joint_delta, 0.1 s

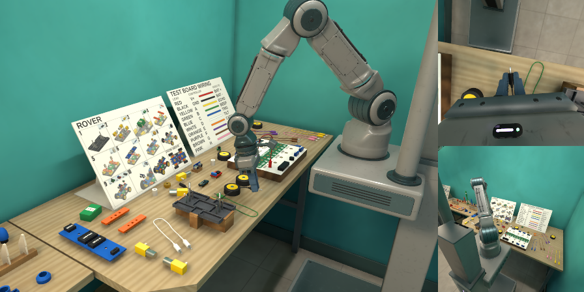R joints -52 41 -16 121 28 36 -1, 335 246 58, -25 -7 -97, -26 97 -1, 11. Torso joints 536. Base. Camera -73 1168 609, 47 -80 -38, -85 -52 2

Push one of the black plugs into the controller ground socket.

R513528517495513474488490 B500500500
